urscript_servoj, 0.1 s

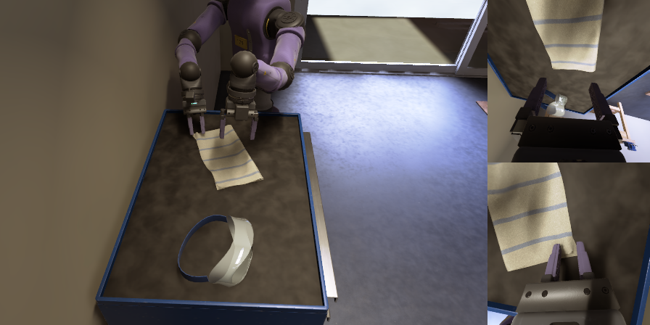R joints 76 -8 -75 54 -115 57 1, 452 169 979, 31 50 -81, 86 -52 0, 24. L joints 73 35 -12 59 26 -113 41, 462 365 1082, 23 11 -97, -79 60 -12, 68. Torso joints 406. Camera 956 910 1640, -51 -54 -67, -73 68 1
servoj([1.3277, -0.1459, -1.3160, 0.9506, -2.0093, 0.9936, 0.0181]) # right
rq_move(165) # right
servoj([1.2790, 0.6135, -0.2168, 1.0322, 0.4491, -1.9679, 0.7202]) # left
rq_move(0) # left
set_torso([0.406])

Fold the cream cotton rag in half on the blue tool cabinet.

servoj([1.3282, -0.1496, -1.3162, 0.9448, -2.0080, 0.9939, 0.0159]) # right
rq_move(188) # right
